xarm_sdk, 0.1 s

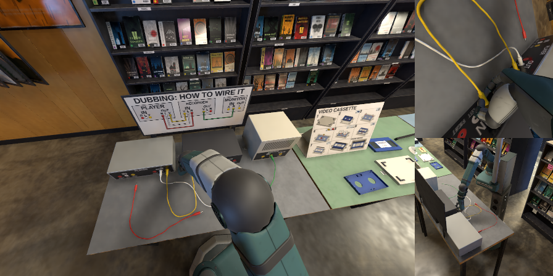R 96 573 31, 59 15 -79, -77 38 -50, 2, tips 19 34 107, 19 55 107, 7 45 63. Base. Head 57 51. Camera -19 236 750, 34 52 -78, 84 -54 0
arm.set_servo_cartesian([96.1, 573.4, 31.1, -147.6, 19.8, -104.1])
arm.set_gripper_position(14)
arm.move_thumb(19.1, 33.6, 106.5)
arm.move_index(18.7, 55.5, 107.1)
arm.move_middle(6.7, 44.9, 63.0)
base.move(0.0, 0.0, 0.0)
head.move(57.2, 51.5)

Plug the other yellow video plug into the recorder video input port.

arm.set_servo_cartesian([96.1, 575.5, 31.9, -147.7, 20.0, -104.0])
arm.set_gripper_position(0)
arm.move_thumb(19.1, 34.1, 106.0)
arm.move_index(19.2, 55.0, 106.7)
arm.move_middle(6.7, 45.0, 63.0)
